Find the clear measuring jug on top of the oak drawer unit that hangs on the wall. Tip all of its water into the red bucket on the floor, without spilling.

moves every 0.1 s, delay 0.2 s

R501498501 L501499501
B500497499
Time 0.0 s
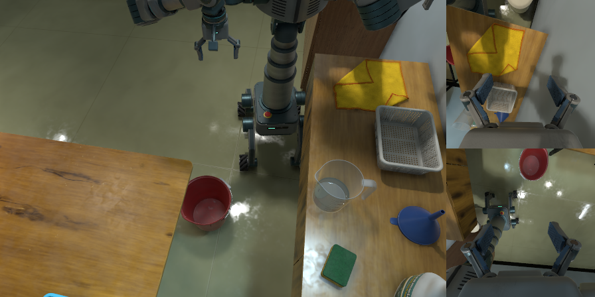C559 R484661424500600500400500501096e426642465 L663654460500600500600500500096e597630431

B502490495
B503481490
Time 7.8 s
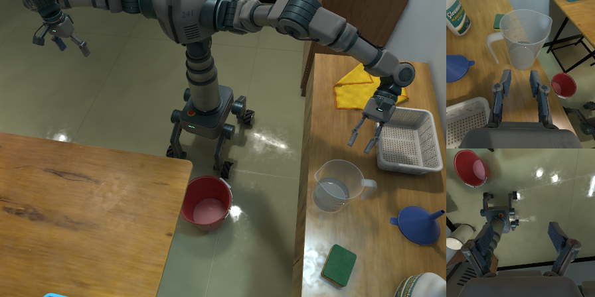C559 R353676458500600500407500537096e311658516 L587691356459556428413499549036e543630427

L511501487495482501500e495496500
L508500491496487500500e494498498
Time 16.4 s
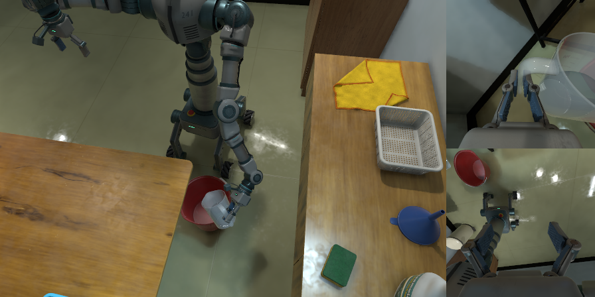C559 R352676458500600500407500537096e311658516 L483813343445538426451556566009e487731428

L499494502497500498500
L498493504495500497500
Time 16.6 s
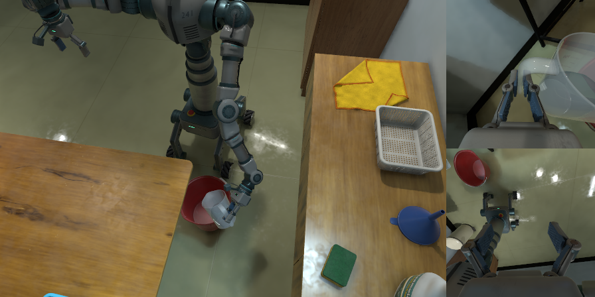C559 R352676458500600500407500537096e311658516 L483813343445539426451556566009e486731428

L497492506492500495500
L496492507490500494500
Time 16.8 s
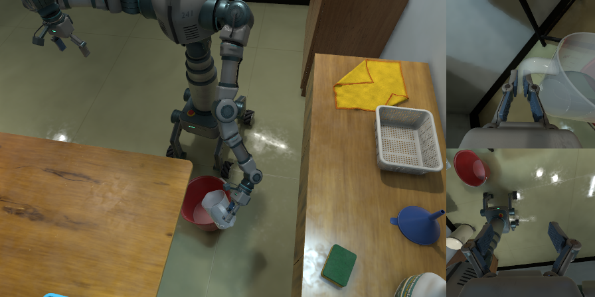C559 R352676458500600500407500537096e311658516 L482812343446538425452559565009e485730428

L495492507490500494500
L496493508490500494500
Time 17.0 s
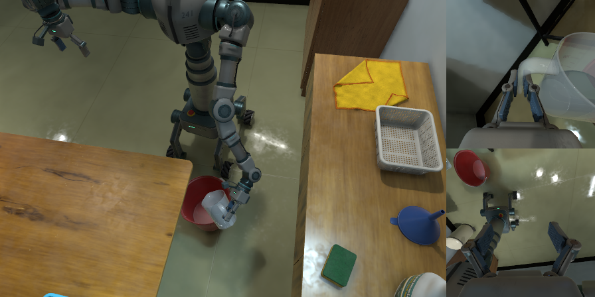C559 R352676458500600500407500537096e311658516 L482811344447536423455565561009e482730429

L496494509491500494500
L495496509492500494500
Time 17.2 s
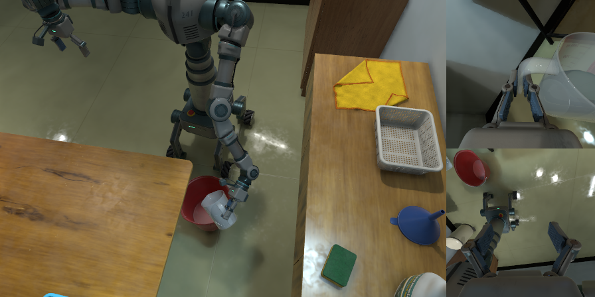C559 R352677458500600500407500537096e311658516 L481810345449533420459572556009e478730431

L494496508492500494500
L494496508492500495500
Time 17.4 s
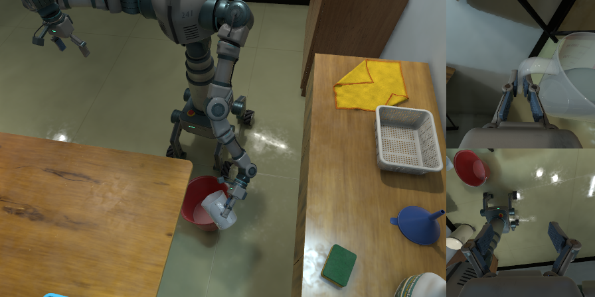C559 R352677458500600500407500537096e311658516 L480809347451529418463578550009e476731432

L496497509492500495500
L495499511492500495500
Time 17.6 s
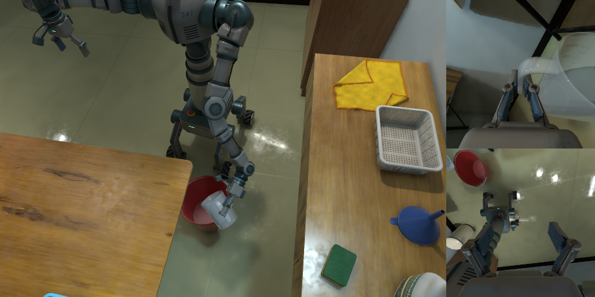C559 R352676458500600500407500537096e311658516 L478809348453527416467583545009e474731434

L494499511492500495500e500504505
L492499511492500495500e500504504
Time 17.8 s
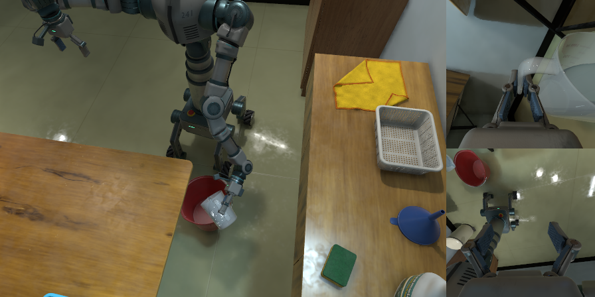C559 R352676458500600500407500537096e311658516 L477809350454523414471587539009e472732435

L493500511492501495500
L493501512492501495500
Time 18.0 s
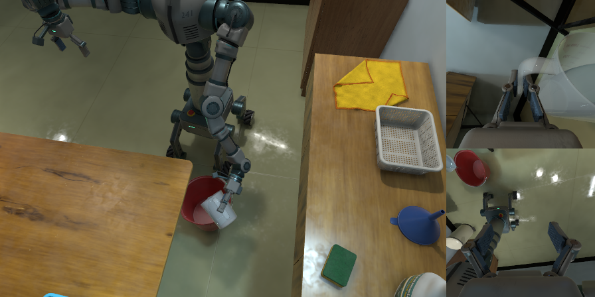C559 R352676458501600500407500537096e311658516 L475809352455520413475591533009e471733437

L494500511492500495500
L494502511492500494500
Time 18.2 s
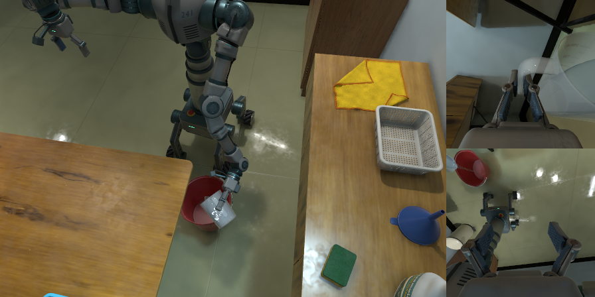C559 R352677458501600500407500537096e311658516 L474810355456516412480594528009e471734438

L493503512492500494500
L493502512492500495500
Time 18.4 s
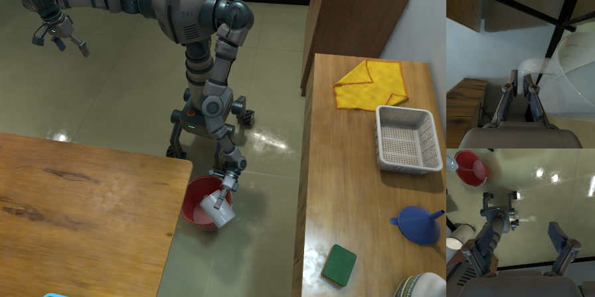C559 R352677458501600500407500537096e311658516 L472810357456513411484596521009e471735440

L493500512492500495500
L493498512492501494500
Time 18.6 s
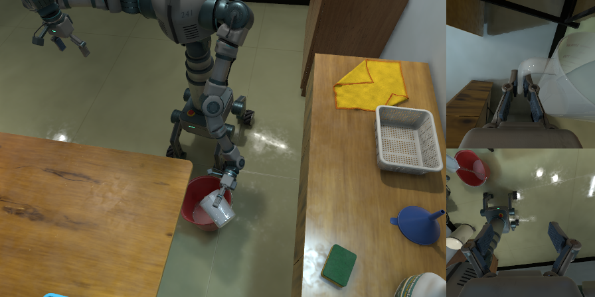C559 R352677458501600500407500537096e311658516 L470811359457509410489598515009e471737442

L491496513491501494500
L490494514490500494500
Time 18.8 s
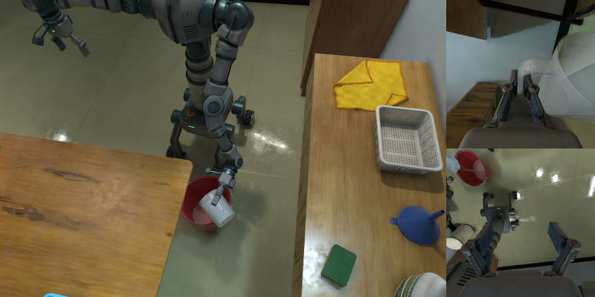C559 R352677458501600500407500537096e311658516 L469812362458505410494599509009e472738444

L490493516490500493500
L489494518489500492500
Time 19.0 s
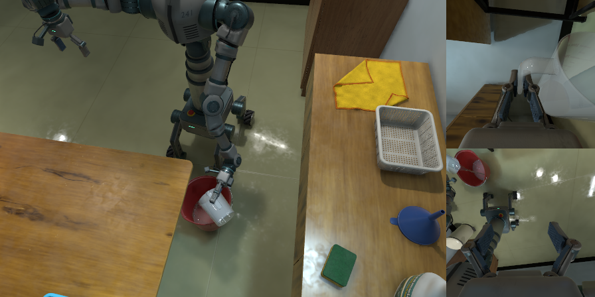C559 R352677458501600500407500537096e311658516 L466811364457502410499600502009e471739446

L487495519487500492500
L488495518488500493500
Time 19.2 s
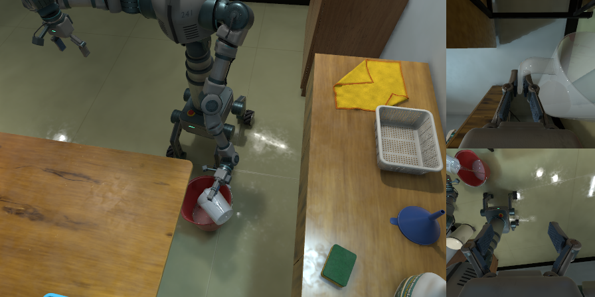C559 R352677458501600500407500537096e311658516 L464810368457497410505600495009e469740448

L489496516490501494500
L492497511492501495500
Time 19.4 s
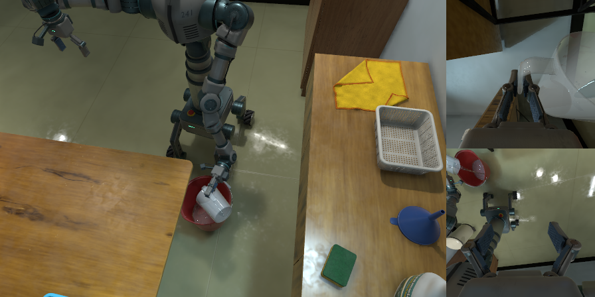C559 R352677458501600500407500537096e311658516 L461809372457492410512598485009e469741450

L496498507495500497500
L499498504
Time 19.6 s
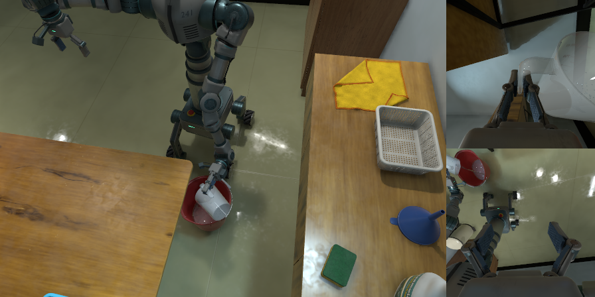C559 R352677458501600500407500537096e311658516 L458809375456487411517596478009e469742452

L499498502499500499500
hold
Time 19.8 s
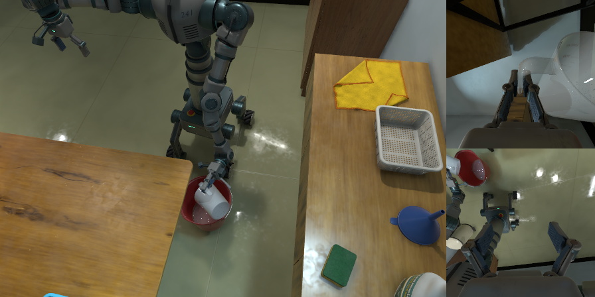C559 R352677458501600500407500537096e311658516 L457809376456485412520595474009e469743453

hold
hold
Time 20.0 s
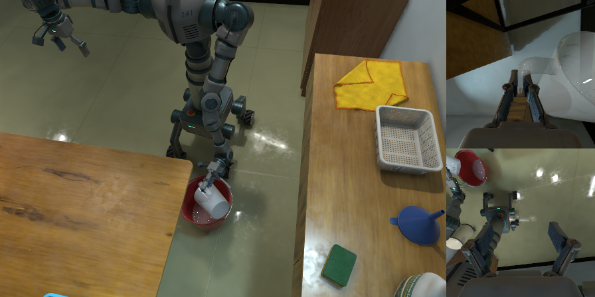C559 R352677458501600500407500537096e311658516 L457809377456485412520594474009e469743454

hold
L501497501
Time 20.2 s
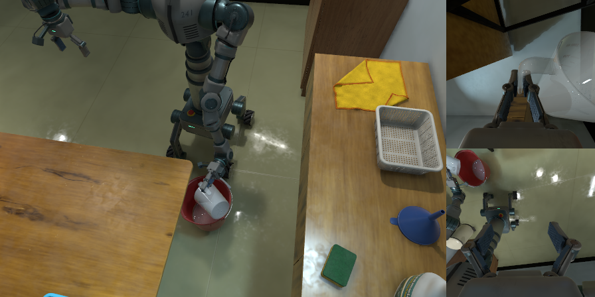C559 R352677458501600500407500537096e311658516 L457809377456485412520594474009e469743454

L501496501
hold
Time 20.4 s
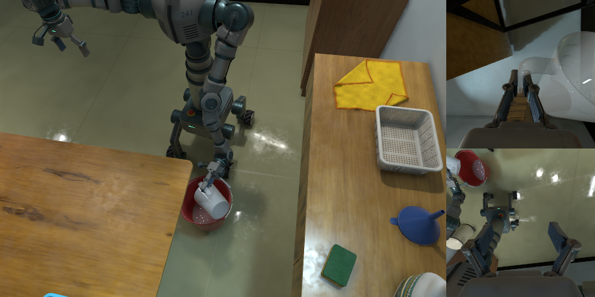C559 R352677458501600500407500537096e311658516 L457809377456485412520594474009e469743454

L501497500499500500500
hold
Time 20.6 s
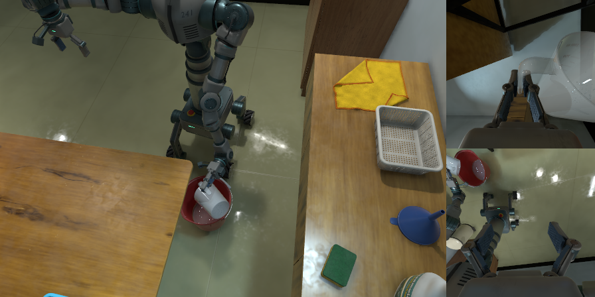C559 R352677458501600500407500537096e311658516 L457808377456485412520594474009e468743454

hold
hold
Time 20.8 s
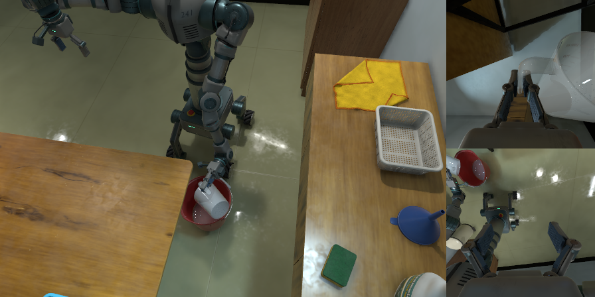C559 R352677458501600500407500537096e311658516 L457808377456485412520594473009e468743454

hold
hold
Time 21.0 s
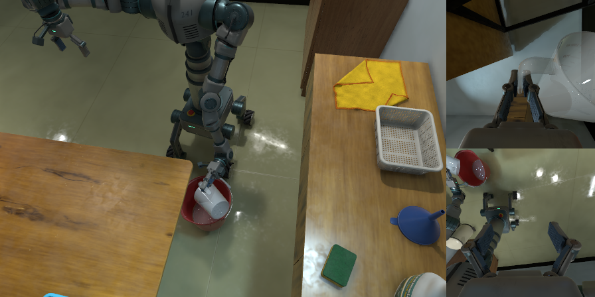C559 R352677458501600500407500537096e311658516 L457808377456484412520594473009e469743454

hold
hold
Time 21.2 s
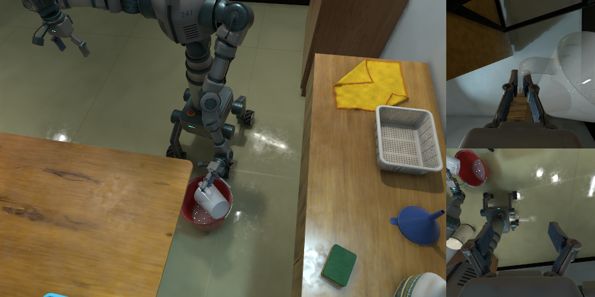C559 R352677458501600500407500537096e311658516 L457808377456484412520594473009e469743454

hold
hold
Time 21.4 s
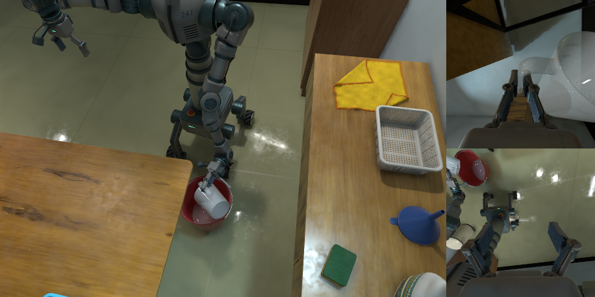C559 R352677458501600500407500537096e311658516 L457808377456484412520594473009e469743454

hold
hold
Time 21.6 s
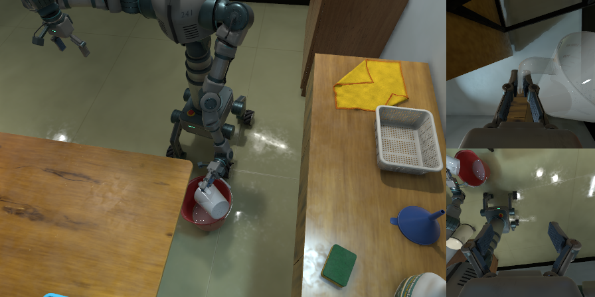C559 R352677458501600500407500537096e311658516 L457808377456484412520594473009e469743454

hold
hold
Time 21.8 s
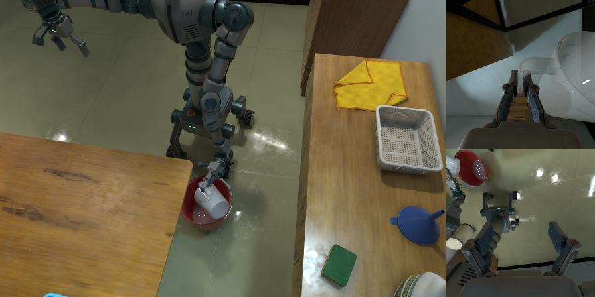C559 R352677458501600500407500537096e311658516 L457808377456484412520594473009e469743454

hold
hold
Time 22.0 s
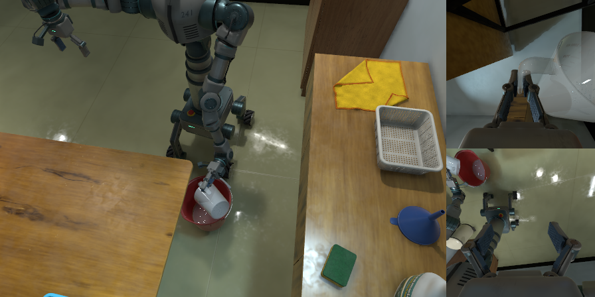C559 R352677458501600500407500537096e311658516 L457808377456484412520594473009e469743454

hold
hold
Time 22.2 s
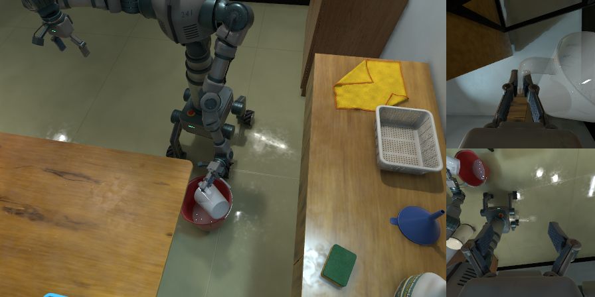C559 R352677458501600500407500537096e311658516 L457808377456484412520594473009e469743454

hold
hold
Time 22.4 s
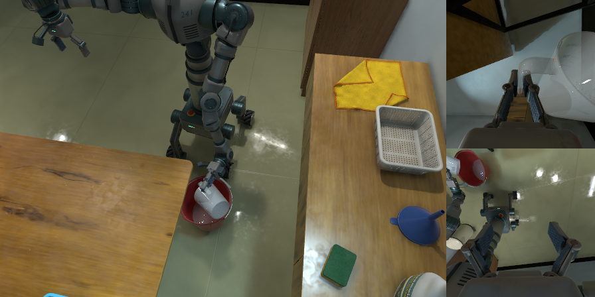C559 R352677458501600500407500537096e311658516 L457808377456484412520594473009e469743454

hold
hold
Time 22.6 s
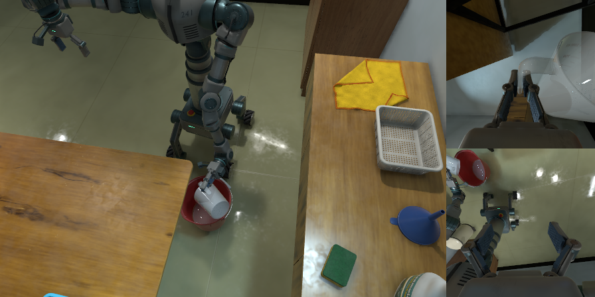C559 R352677458501600500407500537096e311658516 L457808377456484412520594473009e469743454

hold
hold
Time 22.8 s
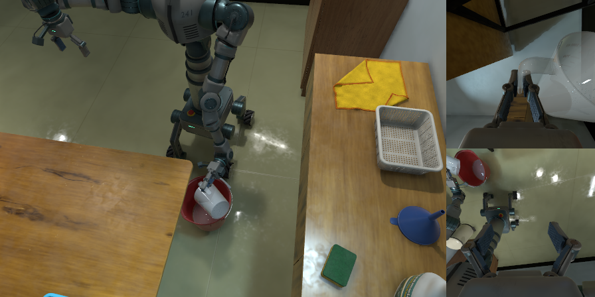C559 R352677458501600500407500537096e311658516 L457808377456484412520594473009e469743454

hold
hold
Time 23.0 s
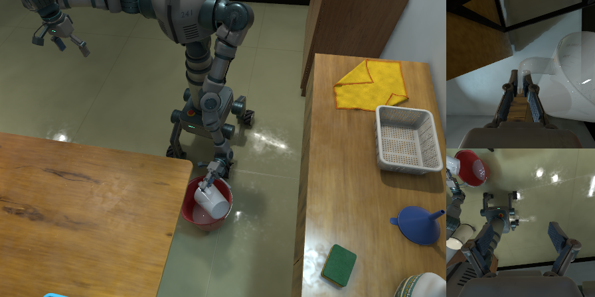C559 R352677458501600500407500537096e311658516 L457808377456484412520594473009e469743454

hold
hold
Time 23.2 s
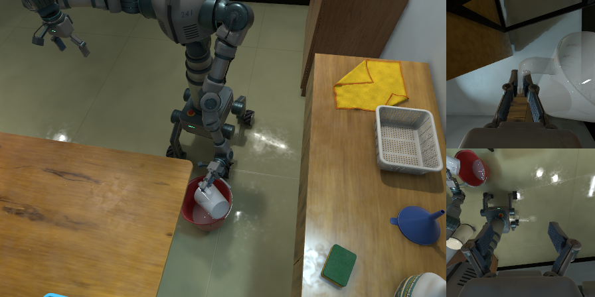C559 R352677458501600500407500537096e311658516 L457808377456484412520594473009e469743454

hold
hold
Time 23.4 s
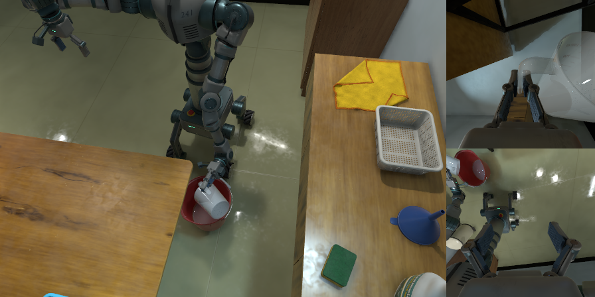C559 R352677458501600500407500537096e311658516 L457808377456484412520594473009e469743454

hold
hold
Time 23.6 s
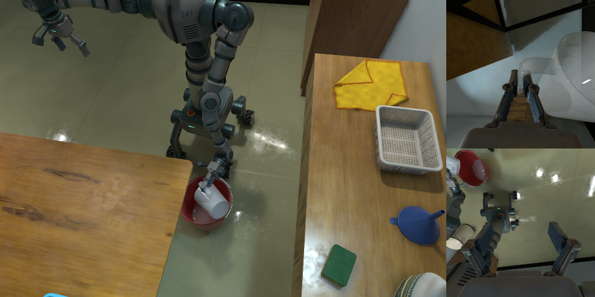C559 R352677458501600500407500537096e311658516 L457808377456484412520594473009e469743454

hold
hold
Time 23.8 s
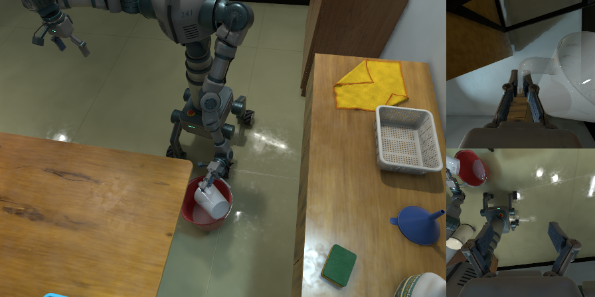C559 R352677458501600500407500537096e311658516 L457808377456484412520594473009e469743454

hold
hold
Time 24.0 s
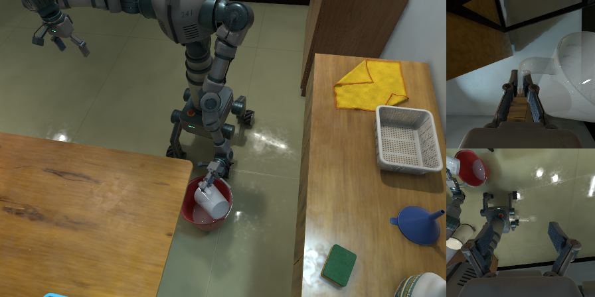C559 R352677458501600500407500537096e311658516 L457808377456484412520594473009e469743454

hold
hold
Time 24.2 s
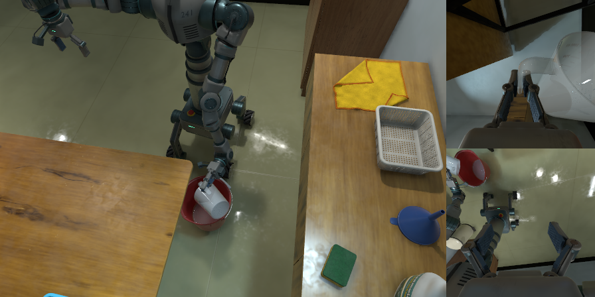C559 R352677458501600500407500537096e311658516 L457808377456484412520594473009e469743454

hold
hold
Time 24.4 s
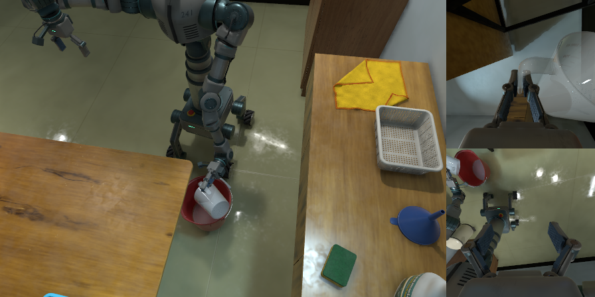C559 R352677458501600500407500537096e311658516 L457808377456484412520594473009e469743454

L506497496501500501500
L513496491503499502500
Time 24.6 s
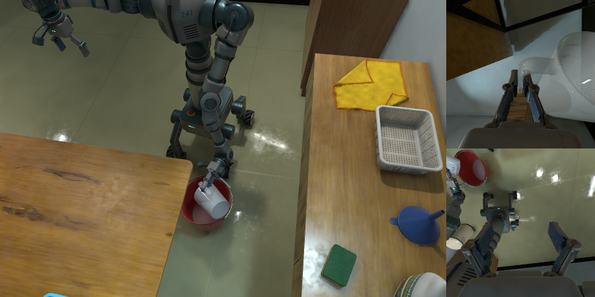C559 R352677458501600500407500537096e311658516 L457808377456484412520594473009e469743454

L522493483506498504500e500493486
L530490476509498507500e500490481
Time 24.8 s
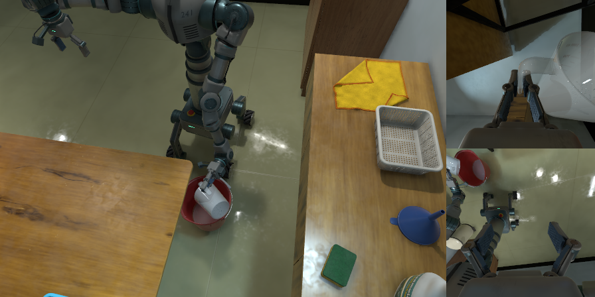C559 R352677458501600500407500537096e311658516 L458808376456485412520594474009e469743453

L538486469511497509500e500487478
L543482466513496510500e500485476
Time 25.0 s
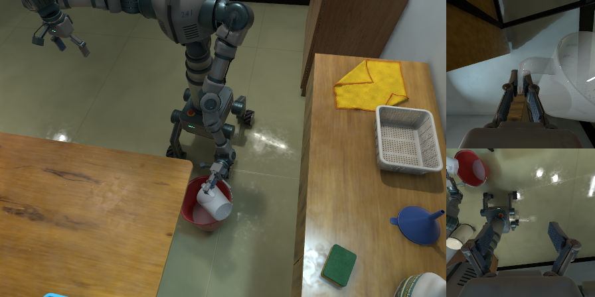C559 R352677458501600500407500537096e311658516 L462807373458488410517596479009e468741451

L544478465514495511500e500483476
L542477466514495512500e502481475
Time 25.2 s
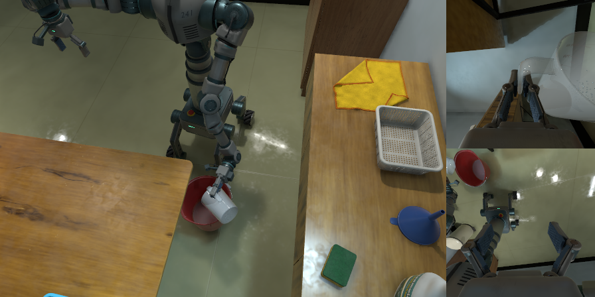C559 R352677458501600500407500537096e311658516 L470805367460492409511599487009e468738446

L542473469514495513500e503479474
L541470472514495513500e502477475
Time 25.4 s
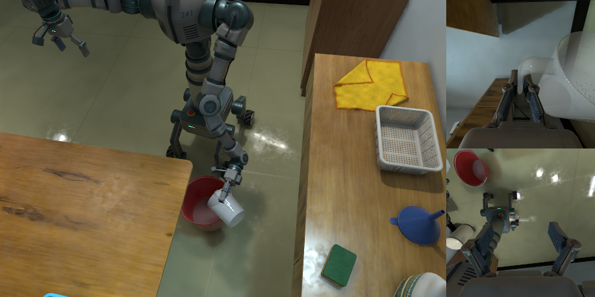C559 R352676458500600500407500537096e311658516 L480800359463499407502600498009e468734441

L538465473514494513500e500473474
L534460473515494514500
